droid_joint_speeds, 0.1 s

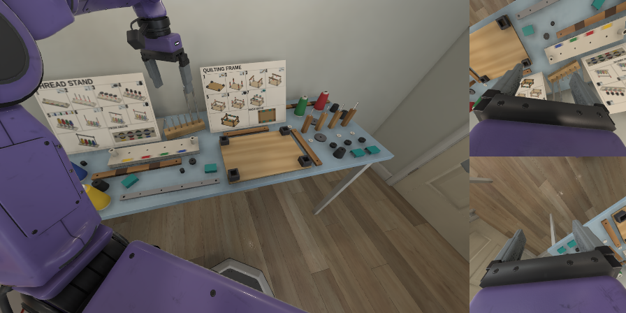R joints 150 61 45 78 65 132 141, 485 -464 1064, 1 0 -100, 0 100 0, 94. L joints 164 3 -13 76 34 -106 21, 497 344 1126, 1 0 -100, 0 100 0, 94. Torso joints 630. Base. Camera 116 22 1343, 62 21 -76, 32 -95 0

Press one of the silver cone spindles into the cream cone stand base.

[0.11, 0.06, -0.02, 0.10, -0.05, 0.05, 0.01, 0.00, 0.14, -0.02, -0.02, 0.14, -0.03, 0.04, -0.03, 0.00, 0.000, 0.202, 0.004, 0.46]
